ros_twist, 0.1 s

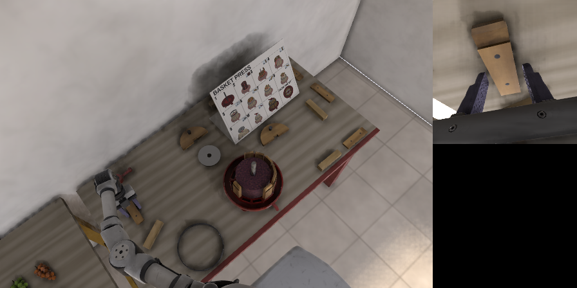R 806 84 743, -37 1 -93, -3 -100 0, 51. Base. Camera 214 -37 2147, 38 -22 -90, -63 -77 -8

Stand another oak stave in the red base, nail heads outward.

twist: {linear: {x: 0.000, y: 0.000, z: 0.000}, angular: {x: 0.00, y: 0.00, z: 0.00}}
gripper: {position: 0.031}
cmd_vel: {linear: {x: 0.000, y: 0.000}, angular: {z: 0.00}}
